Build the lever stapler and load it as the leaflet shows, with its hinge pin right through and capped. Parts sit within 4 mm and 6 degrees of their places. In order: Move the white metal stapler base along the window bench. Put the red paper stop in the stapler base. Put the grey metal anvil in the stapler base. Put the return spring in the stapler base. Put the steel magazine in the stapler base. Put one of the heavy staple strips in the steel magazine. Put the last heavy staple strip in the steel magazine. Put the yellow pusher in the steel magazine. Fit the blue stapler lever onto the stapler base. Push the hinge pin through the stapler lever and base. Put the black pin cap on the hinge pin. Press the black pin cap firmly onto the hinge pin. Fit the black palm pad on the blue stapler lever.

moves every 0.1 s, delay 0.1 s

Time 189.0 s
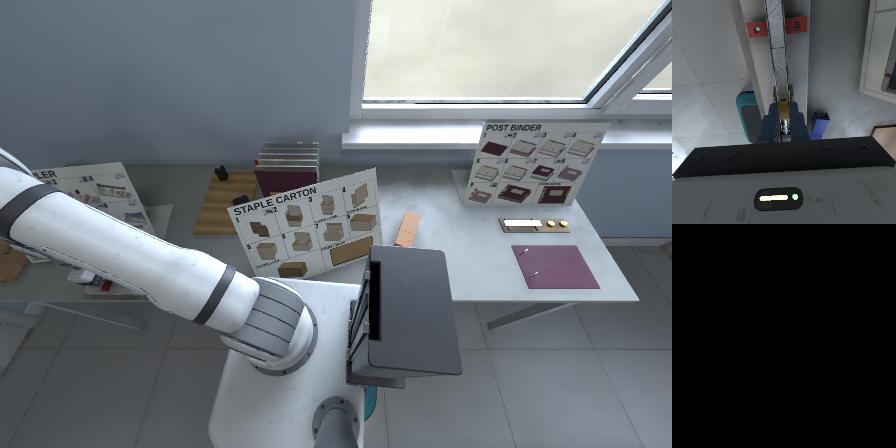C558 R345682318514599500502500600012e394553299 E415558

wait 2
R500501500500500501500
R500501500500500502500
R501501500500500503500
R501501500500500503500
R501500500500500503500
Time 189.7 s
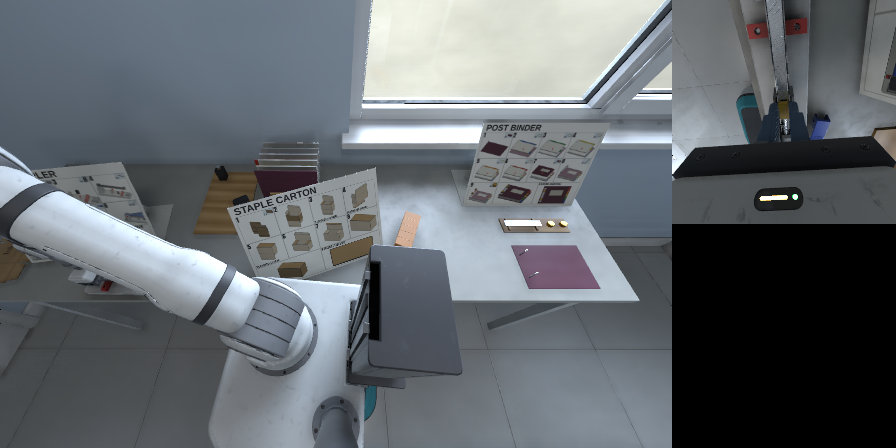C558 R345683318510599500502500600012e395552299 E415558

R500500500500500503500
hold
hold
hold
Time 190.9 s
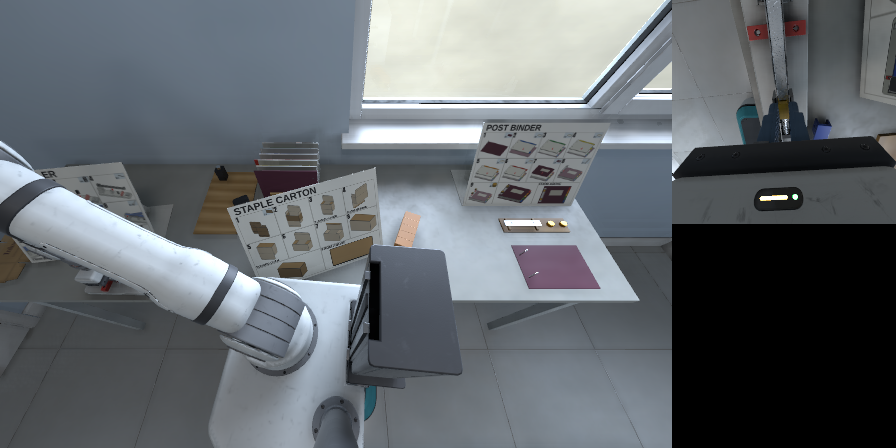C558 R345684318501600500503500600012e397550300 E415558

hold
hold
R500500500500500500514
hold
hold
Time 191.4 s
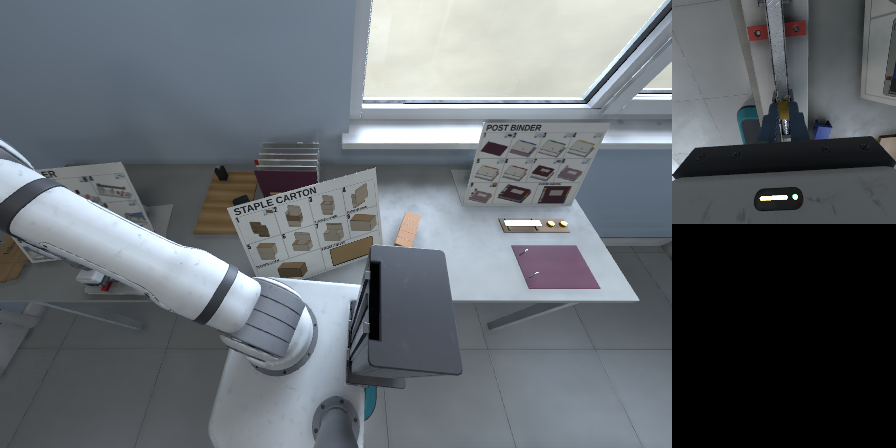C558 R345684318500600500503500600014e397550300 E415558

hold
hold
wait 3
R500497500
R500495500
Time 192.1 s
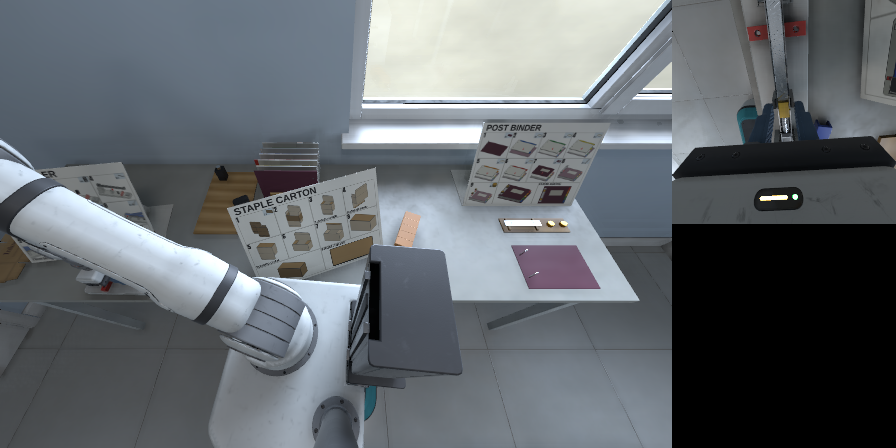C558 R345684318500600500502500600026e397550300 E415558

R500491500
R501487501500500500506
R502483503
R504480505500500500515
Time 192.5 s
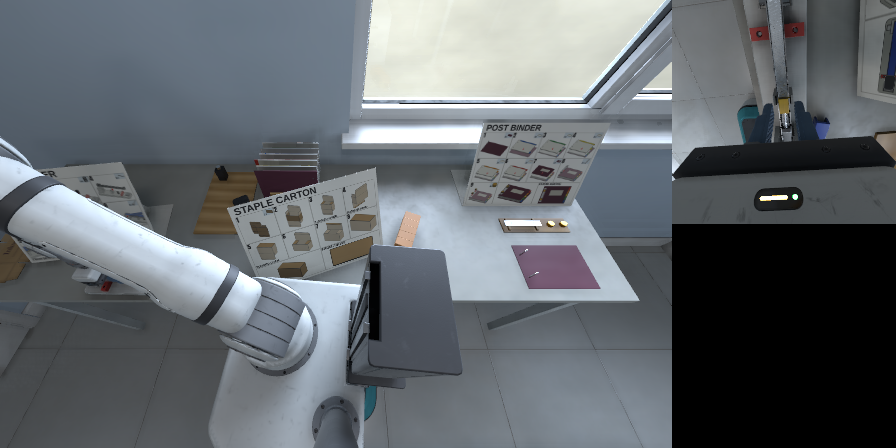C558 R346678319500600500502500600031e400546299 E415558

R506479506
R507479506500500500504
R506483504
R503488503
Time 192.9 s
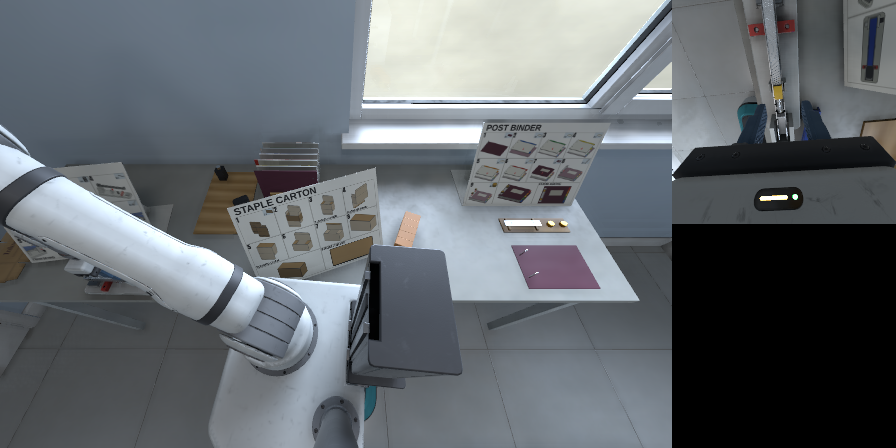C558 R348671321500600500502500600044e405541299 E415558

hold
R500498501
hold
hold
R503500500500504500500
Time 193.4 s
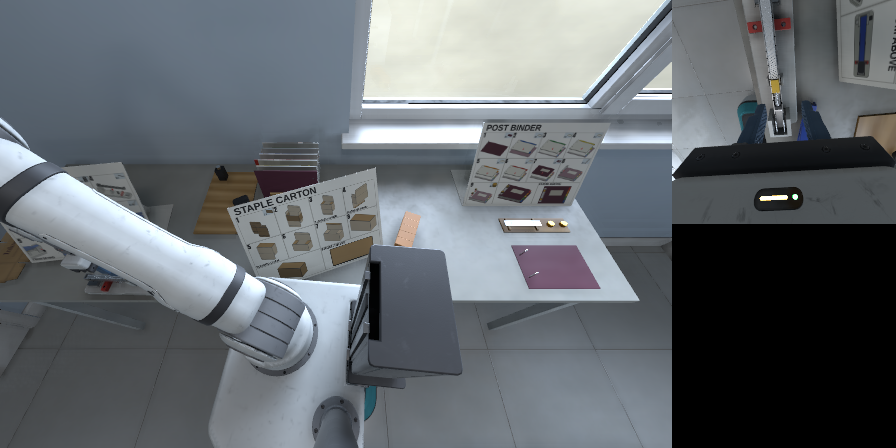C558 R348668321500600500502500600044e406540299 E415558

R506500500500508500500
R510499501500512500500
R512499501500516500500
R513499501500518500500
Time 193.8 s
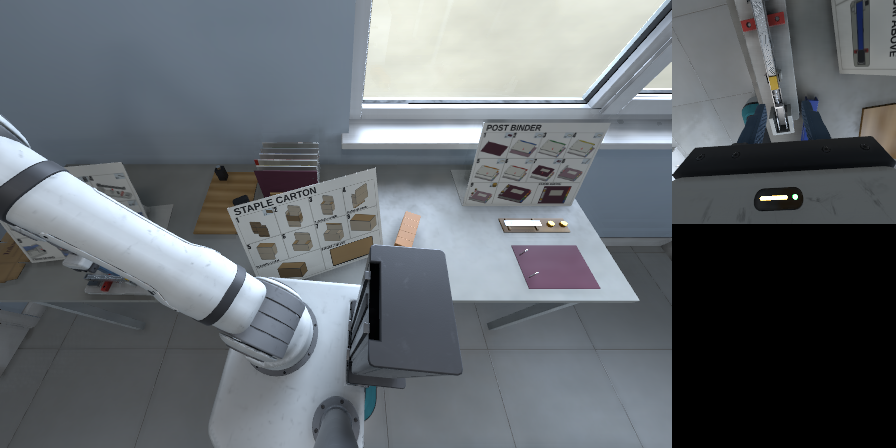C558 R352668322500600500516500599044e408538299 E415558

R513499501500518500500
R513499501500518500500
R514499501500518500500
R514499501500518500500
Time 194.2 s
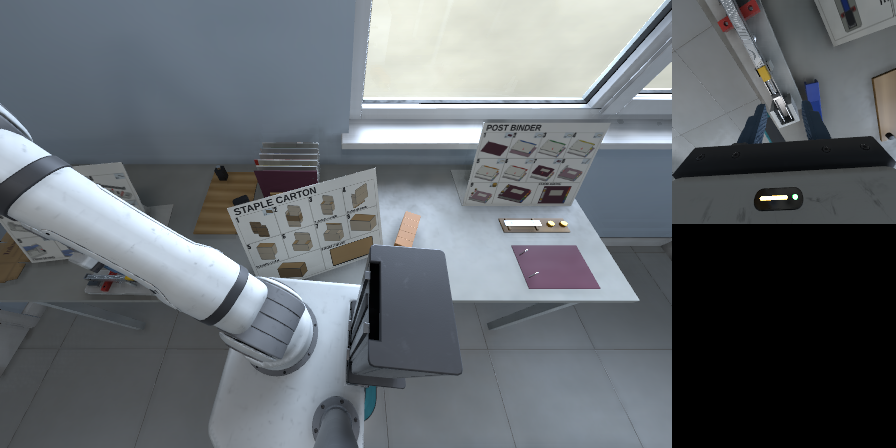C558 R357668322500600500542500591044e411536299 E415558

R514499501500518500504
R512499502500518500500
R512500502500517500500
R512499501500517500500
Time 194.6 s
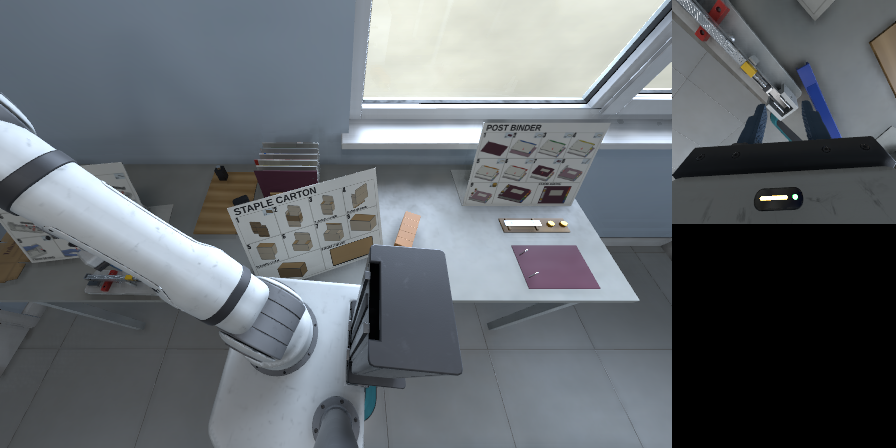C558 R363668323500600500567500574048e414534300 E415558

R513499501500518500500
R513499501500518500500
R514499501500518500500
R514499501500518500500
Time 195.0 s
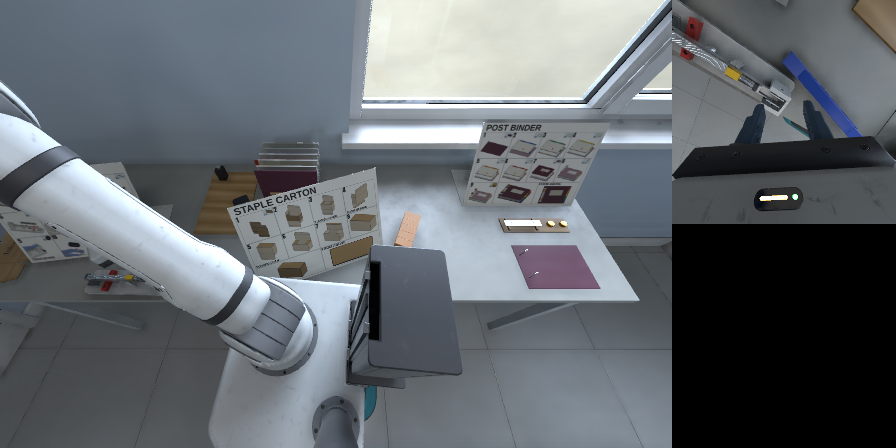C558 R368668323500600500583500556048e417532300 E415558

R514499500500518500503
R513499500500517500500
R513500500500517499500
R513500501500518499496
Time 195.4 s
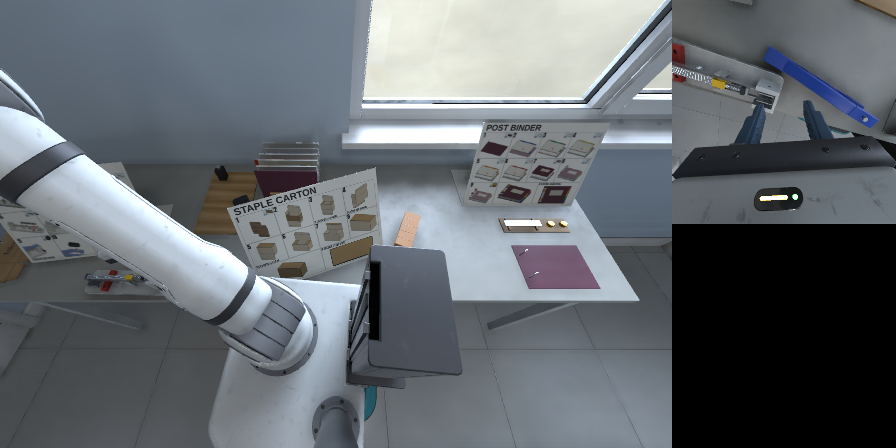C558 R374667323500600500595500532051e419530300 E415558

R513499502500518500500
R513499502500518500500
R513499501500517500500
R510499501500514500500
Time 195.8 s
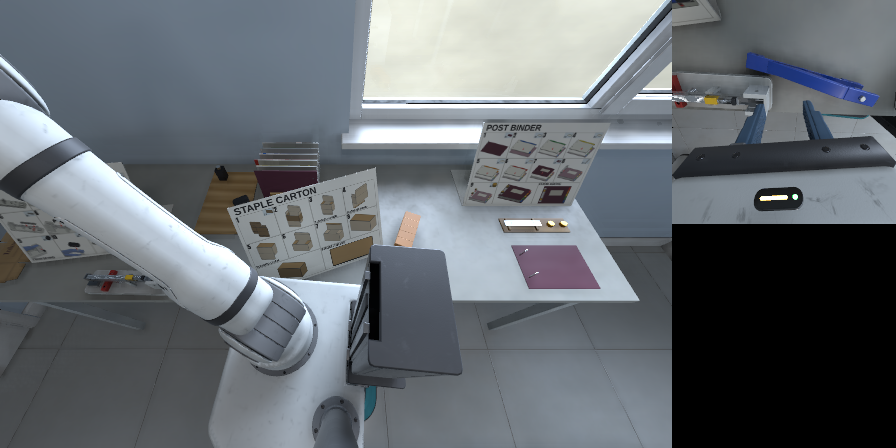C558 R380667324500600500600500505047e422528300 E415558

R507499501500510500500
R503499500500505500500
R501500500
hold
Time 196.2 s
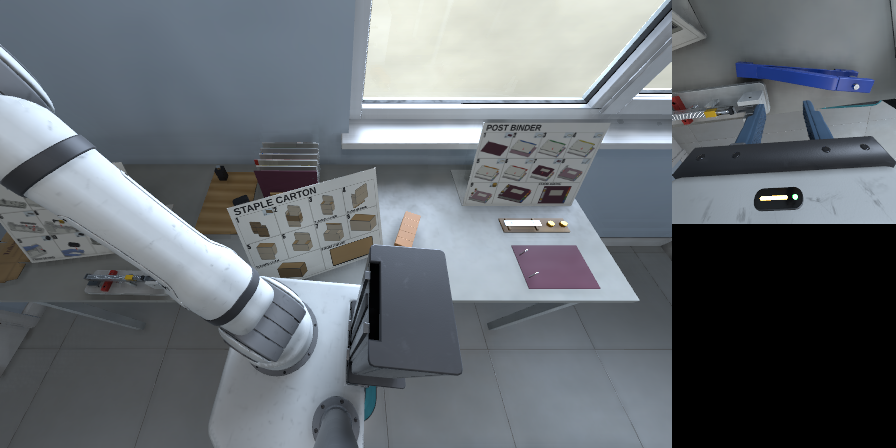C558 R382667324500600500600500493047e423528300 E415558

hold
R500500501500504500500
R501501501500509500500
R502503502500514500500
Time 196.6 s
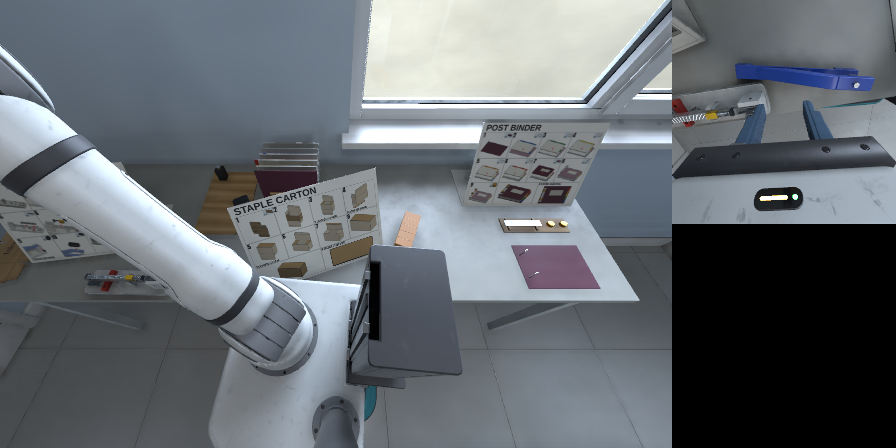C558 R383667324500600500599500487047e423528301 E415558

R502504502500517500500
R503504501500519500500
R503503501500519500500
R503503501500519500500
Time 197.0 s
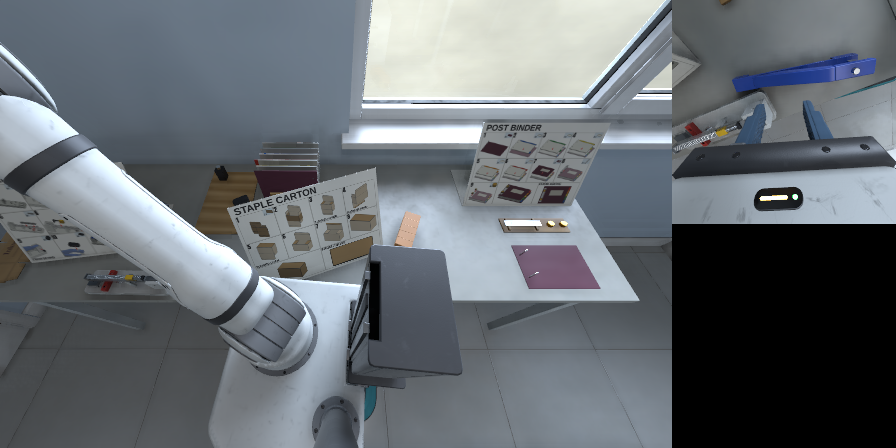C558 R384669325500600500592500460047e423529302 E415558

R503503502500519500503
R503504502500519500500
R503504501500519500500
R503504501500519500497
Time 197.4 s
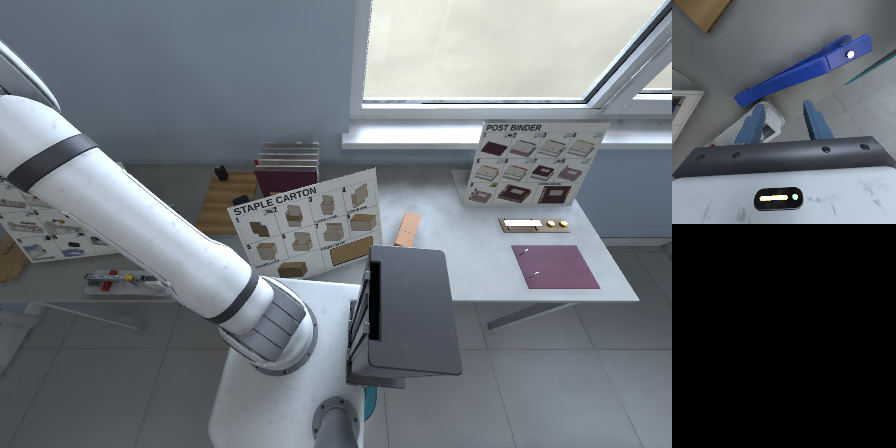C558 R385671325500600500574500433050e422529303 E415558

R503504502500519500500
R503504503500519500500
R503504503500519500500
R503503503500519500500
